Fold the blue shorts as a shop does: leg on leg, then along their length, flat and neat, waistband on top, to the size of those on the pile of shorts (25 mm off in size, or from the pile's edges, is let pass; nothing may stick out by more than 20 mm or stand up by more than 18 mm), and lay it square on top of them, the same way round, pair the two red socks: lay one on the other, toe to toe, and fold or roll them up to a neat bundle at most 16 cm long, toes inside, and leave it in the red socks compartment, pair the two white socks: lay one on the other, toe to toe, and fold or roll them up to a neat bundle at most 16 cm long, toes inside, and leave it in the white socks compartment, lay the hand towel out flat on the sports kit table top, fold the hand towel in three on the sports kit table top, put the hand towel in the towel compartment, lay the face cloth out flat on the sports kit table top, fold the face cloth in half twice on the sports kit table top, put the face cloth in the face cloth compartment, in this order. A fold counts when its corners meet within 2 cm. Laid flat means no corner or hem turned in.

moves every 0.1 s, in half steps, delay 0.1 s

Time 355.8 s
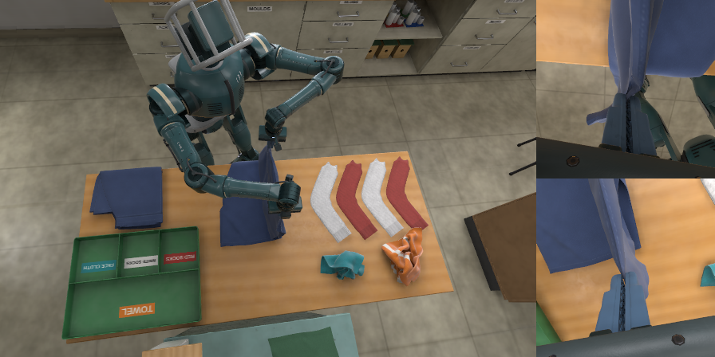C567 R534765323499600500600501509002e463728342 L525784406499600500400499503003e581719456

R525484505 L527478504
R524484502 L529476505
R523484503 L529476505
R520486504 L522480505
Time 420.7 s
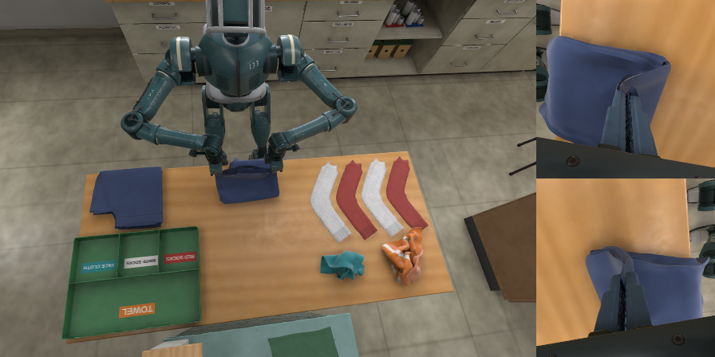C567 R471794375501600492488508599004e397744399 L529795381501600492511492401004e595737423

R498530528488500499500 L496528528488500497500
R498532526488500499500 L496530526488500497500
R498532526486500499500 L496532524486500499500
R496534526486500499500 L498534524486500499500
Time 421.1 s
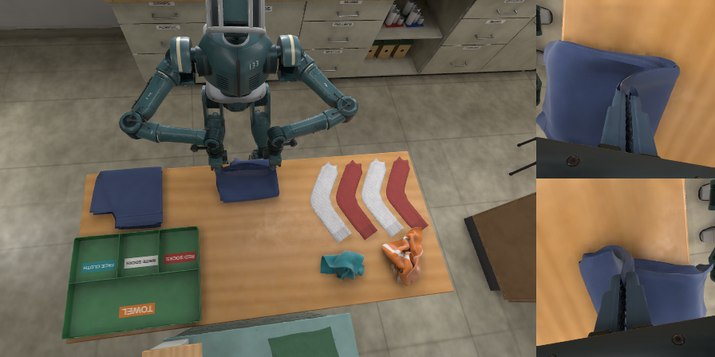C567 R471800381502599483488517598004e394747401 L529801387503599483511483402004e597740425

R494534524486500497500 L500534522486500499500
R494534524486500497500 L499532520486500497500
R496534526484500499500 L496530522486500497500
R498534526484500499500 L496530522486500499500
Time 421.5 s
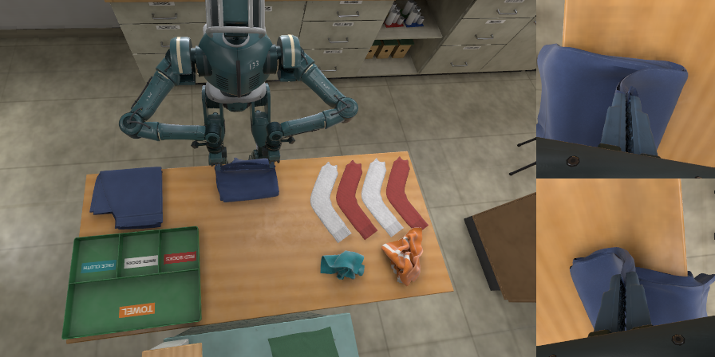C567 R470807386504596473488527596004e392751404 L529808392504596473511472405004e599744427

R498536524484500499500 L498530522484500499500
R498536522484500499500 L498532522484500497500
R498536522486500497500 L498534524484500497500
R498534522484500497500 L496534522484500499500
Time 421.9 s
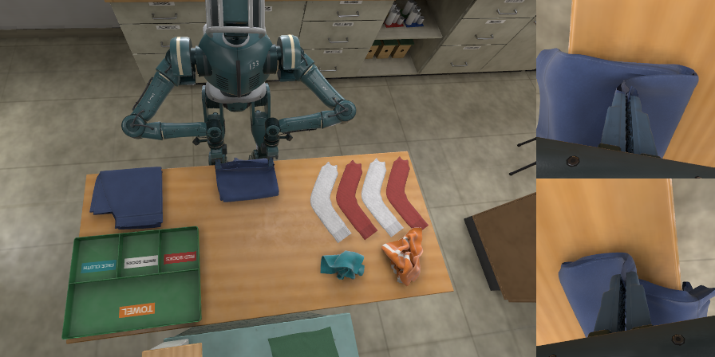C567 R469815392504592462489538592004e392757405 L528814396505592462511462408004e599749428

R499534520484500499500 L496532522484500499500
R499532520484500499500 L497528520486500499500e492524501
R499528518486500499500 L499522518488500497500
R499524518490500497500 L499518514490500497500
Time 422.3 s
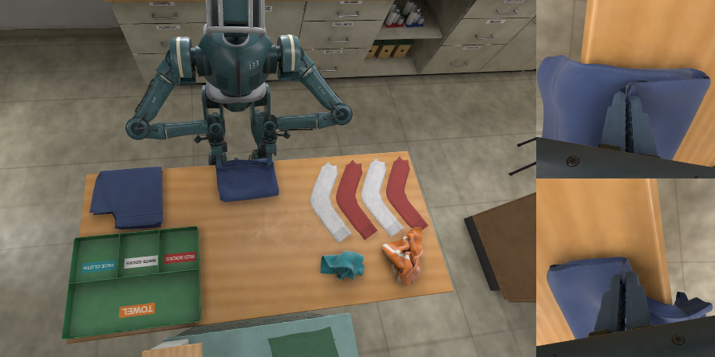C567 R469822396506588452489548587004e392763408 L527821401506587452511452413004e598755429

R499516514492500499500 L499514512492500499500
R497508508 L502510506
R500502502498500500500
hold
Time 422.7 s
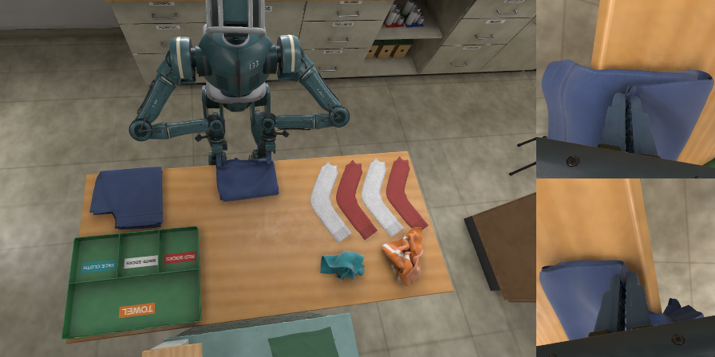C567 R469826399506584447489554584004e393767409 L527824404506584447510446416004e597759430

L500500500
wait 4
L500500498
hold
hold
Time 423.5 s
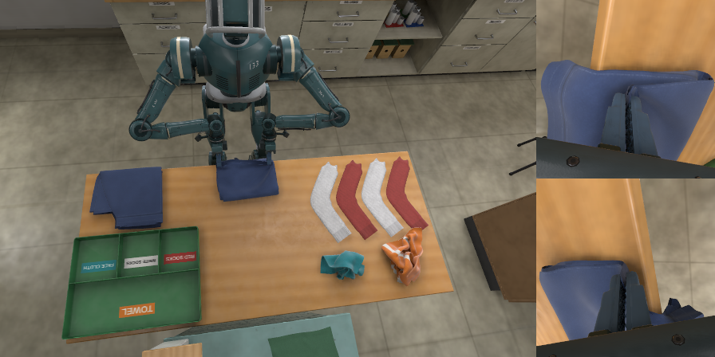C567 R469826399507584447490554584004e393767409 L527824403506584447510447416004e597758430

hold
R498504504498500500500e507488490 L500504502498500500500
R495508508496500500500e513476481 L500508502496500498500
R497508510496500500500e522464469 L502510504496500498500
R495508508496500500500e528460466 L502508502496500500500
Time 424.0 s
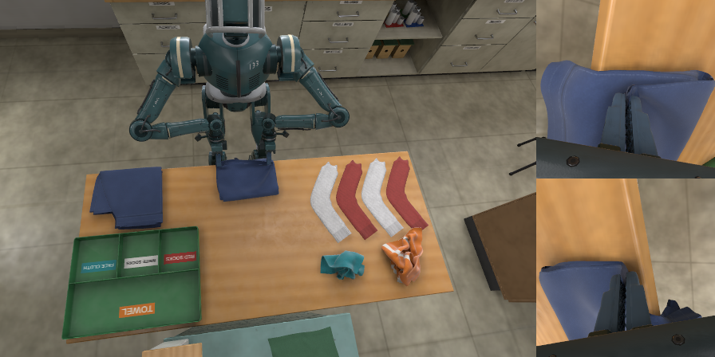C567 R468826399507584446490554583004e394765407 L527824403506584446510446417004e596759430

R496506504e520470477 L502504502e498500498
Le496496496
hold
R498502500
